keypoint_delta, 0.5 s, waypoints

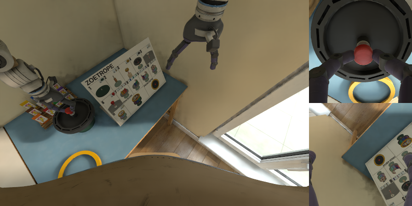R 120 283 305, 0 100 0, -100 0 0, 126, tips 0 -74 146, 0 74 147. L -405 502 255, -1 100 0, 99 1 12, 21, tips 0 23 145, 0 -14 146. Base. Camera 1387, 0 86 50, 100 0 0

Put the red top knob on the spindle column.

R501500500 L504500500501500467499500533t500506500i500495500 B500500500
